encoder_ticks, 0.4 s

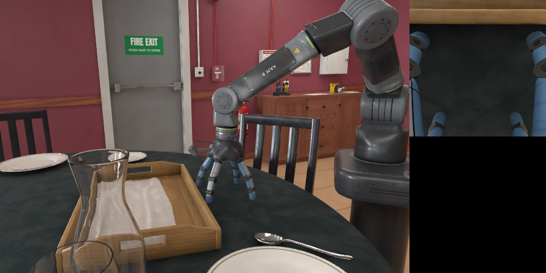R joints -76 46 -53 101 -134 -54 -79, 433 296 32, 4 4 -100, -13 -99 -4, 150, tips 0 -86 146, 86 0 147, 0 86 147, -86 0 147. Camera 172 1019 347, 39 -90 -21, -92 -40 -2
1185,2572,1442,3198,528,1433,1148,150,0,-86,146,86,0,147,0,86,147,-86,0,147

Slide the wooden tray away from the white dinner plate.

1221,2611,1455,3120,532,1402,1169,150,0,-86,147,86,0,147,0,86,147,-86,0,147
